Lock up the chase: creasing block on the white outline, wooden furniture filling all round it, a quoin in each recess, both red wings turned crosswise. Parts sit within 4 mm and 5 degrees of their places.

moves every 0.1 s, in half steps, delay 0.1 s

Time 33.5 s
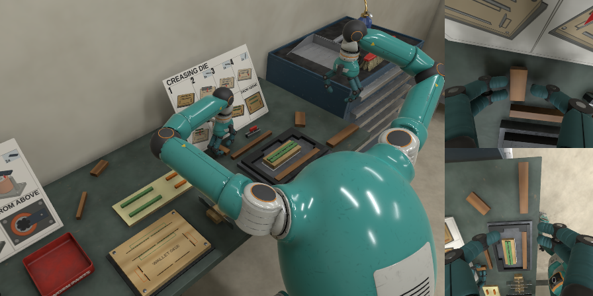C541 R603676525500600500568500427057t500462636i512536637m488536637e670650514 L501727511500600500564500577030t500525630i512477631m488477631e461667448

Lt500495500
Lt500497500i500505500m500505500
Li500505500m500505500
Lt500502500i500500499m500499500
Lt500499498i500501499m500501499
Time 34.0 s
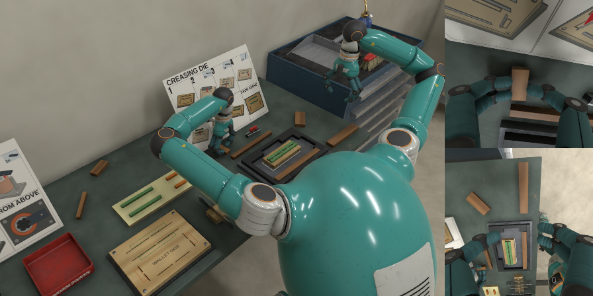C541 R603676525500600500568500427057t500462636i512536637m488536637e670650514 L501727511500600500564500577021t500521629i512483630m488482630e461667448

hold
Lt500497499i500503500m500503499
Li500503499
L500498500i500503499m500503499
L500490500t500497499i500503499
L500472500
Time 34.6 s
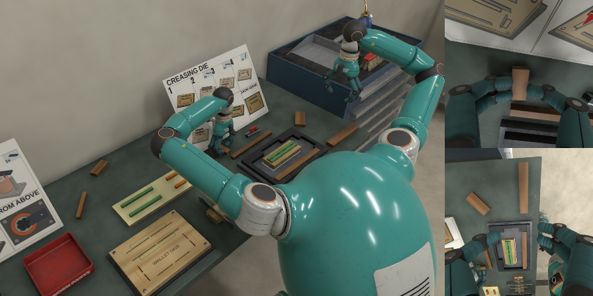C541 R603676525500600500568500427057t500462636i512536637m488536637e670650514 L501726511500600500564500577019t500520629i512484630m488484630e461666448

L504448497t500496498i500503499m500503499e504466498
L524434483500502500500
L553430462500506500500t500495498i500504499m500504499
L577446445500510500500
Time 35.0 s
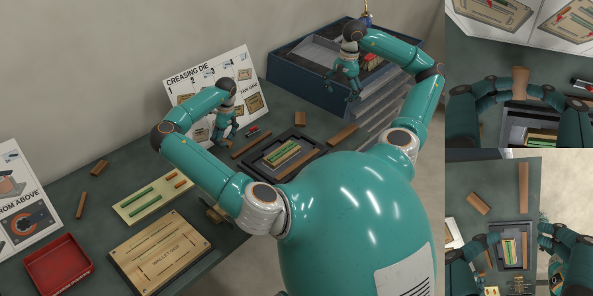C541 R603676525500600500568500427057t500462636i512536637m488536637e670650514 L505715508500600500565500576019t500520629i512484630m488484630e461660447

L593472433498510500500t500494497i500506498m500505498
L600492428498510500500
L598500427498510500500t500493497m500506498
L587504434500508500500e525488525
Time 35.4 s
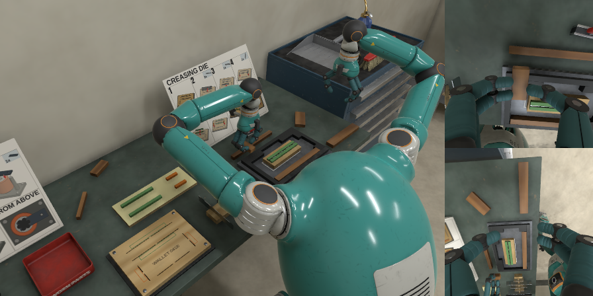C541 R603676525500600500568500427057t500462636i512536637m488536637e670650514 L527709491500600500571500570019t500520630i512484631m488484631e465655450

L571512444500506500500e525492525
L547522463e518500518
L522528485498502498500
L504524498
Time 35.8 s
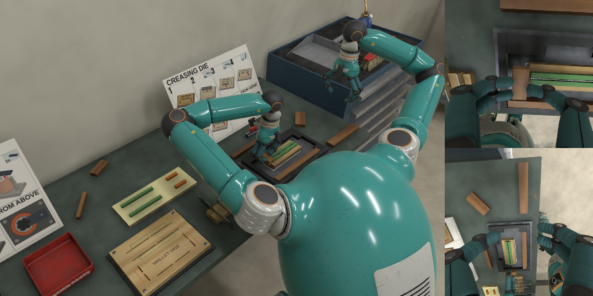C541 R603676525500600500568500427057t500462636i512536637m488536637e670650514 L538714483499600500573500568019t500520630i512484631m488484631e470655454

L498516502
L500508500
hold
hold
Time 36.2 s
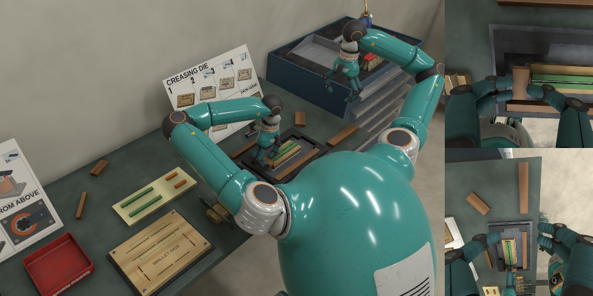C541 R603676525500600500568500427057t500462636i512536637m488536637e670650514 L538716483500600500573500568019t500520630i512484631m488484631e469656454

hold
L500508502
L500514504498500498500
L502512504
L502506504
